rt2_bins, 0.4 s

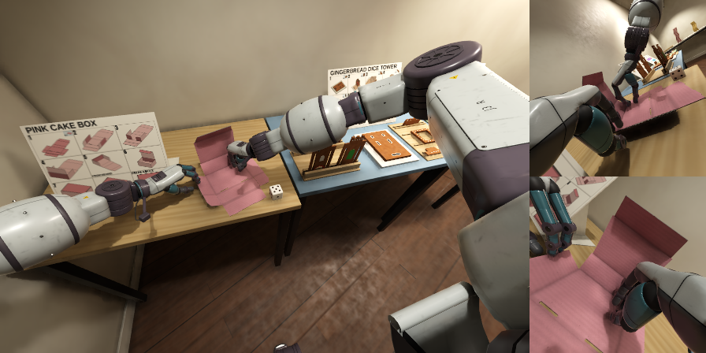R 747 -95 25, 16 7 -98, 90 39 17, 11, tips 22 42 153, 30 73 154, 6 73 155. L 688 99 43, 28 -45 -85, -45 72 -53, 17, tips 22 -38 154, 30 -75 154, 6 -76 155. Base. Camera 148 -22 642, 62 -20 -76, -31 -95 0

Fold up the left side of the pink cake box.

0 128 128 128 128 128 128 212 127 128 129 128 128 128 128 128 128 132 112 126 130 129 133 223 128 128 128 128 128 128 128 128 128 128 128 128
